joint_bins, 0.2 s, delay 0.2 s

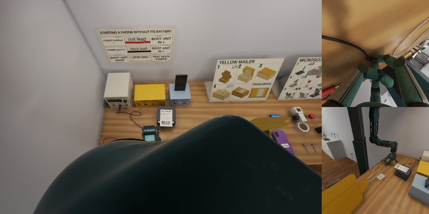R joints 37 -13 103 4 -85 145, 188 -129 15, -55 1 -83, -83 2 56, 19, tips 0 29 105, 12 7 153, -9 5 151. Torso joints 745. Base. Head -42 62. Camera 78 -43 861, 35 -31 -88, -67 -74 0

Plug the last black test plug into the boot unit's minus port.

128 128 128 128 128 128 7 128 127 126 126 127 127 125 130 129 128 128 128 128 128 128
